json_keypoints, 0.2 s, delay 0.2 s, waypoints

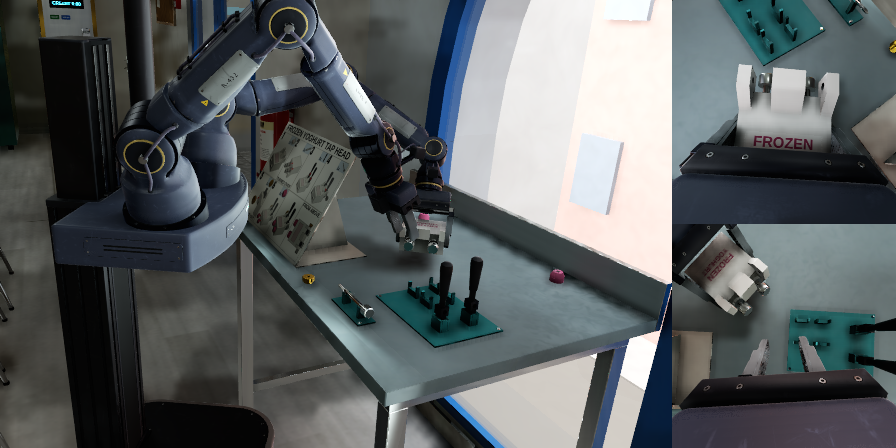R 539 -43 140, 37 25 -89, 61 -79 3, 42. L 595 117 61, -8 -54 -84, -99 15 0, 104. Base. Camera 449 -1210 563, -5 94 -34, 100 6 4
{"right": {"points": [495.0, -72.6, 247.6, 520.4, -18.0, 139.2, 558.3, -67.2, 141.1]}, "left": {"points": [604.1, 181.4, 161.6, 533.4, 125.7, 60.9, 656.0, 107.5, 61.2]}, "base": [0.0, 0.0, 0.000]}

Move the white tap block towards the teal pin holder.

{"right": {"points": [520.4, -109.4, 270.6, 538.5, -64.0, 156.7, 573.0, -115.7, 158.6]}, "left": {"points": [602.0, 165.2, 180.3, 556.1, 91.5, 79.7, 668.7, 109.5, 79.8]}, "base": [0.0, 0.0, -0.001]}
